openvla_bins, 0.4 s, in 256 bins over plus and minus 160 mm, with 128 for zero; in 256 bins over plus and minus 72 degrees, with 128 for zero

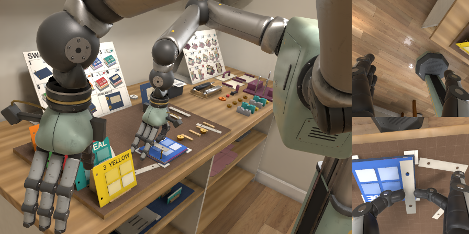R -72 91 1054, -13 89 44, -59 29 -75, 14, tips 0 -18 129, 23 84 143, 0 13 131, -23 84 143. L -170 113 507, -14 89 43, 16 -41 90, 126, tips 0 76 145, 23 -74 147, 0 -74 147, -23 -74 147. Base. Camera 610, 14 -89 -43

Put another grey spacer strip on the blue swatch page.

127 133 131 128 127 128 0 128 128 128 128 128 128 128 128 128 128 128 128 128 128 128 128 128 128 255 128 128 128 128 128 128 128 128 128 128 128 128 128 128 128
